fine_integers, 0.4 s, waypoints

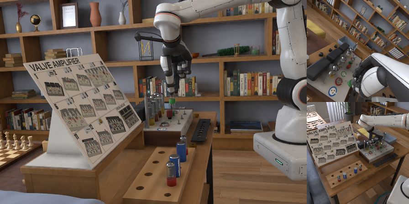R 504 -123 991, 0 1 -100, -33 -94 -1, 11, tips 21 48 176, 34 83 178, 8 78 177, -14 61 79, -31 59 72. Base. Camera 700 1028 1178, -10 -98 -20, -99 12 -6
50413,-12341,99054,-30829,5218,8,1117,2084,4819,17583,3445,8309,17830,778,7823,17695,-1427,6128,7938,-3132,5907,7184,0,0,0

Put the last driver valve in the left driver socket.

51049,-19230,95279,-30598,7055,-9,0,2464,7496,16597,3067,6589,17155,756,6770,17199,-1447,6164,7918,-3018,5902,7247,-2,0,1
